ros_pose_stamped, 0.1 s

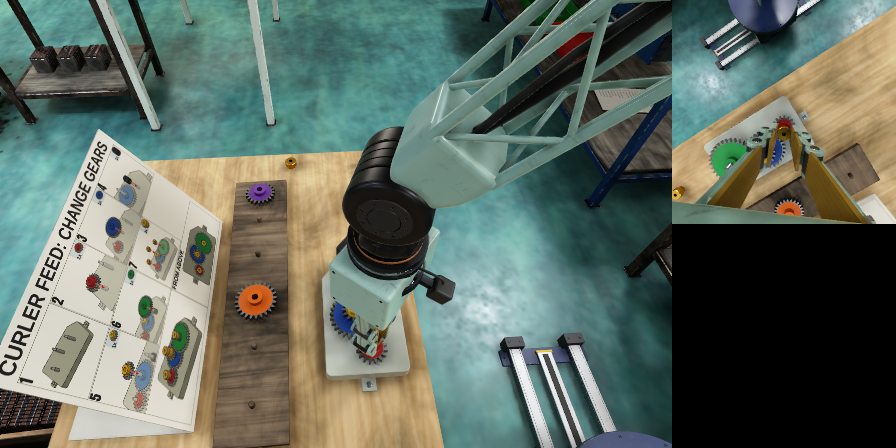R 736 -285 86, 0 0 -100, 64 77 0, 25. Base. Camera 808 -12 719, -3 -62 -78, -100 6 -1
pose: {position: {x: 0.7356, y: -0.2852, z: 0.0865}, orientation: {x: -0.340, y: -0.940, z: 0.000, w: 0.000}}
gripper: {position: 0.0246}
base: {forward: 0.0000, left: 0.0000, turn_left: 0.000}

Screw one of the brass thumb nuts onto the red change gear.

pose: {position: {x: 0.7356, y: -0.2852, z: 0.0855}, orientation: {x: -0.340, y: -0.940, z: 0.000, w: 0.001}}
gripper: {position: 0.0164}
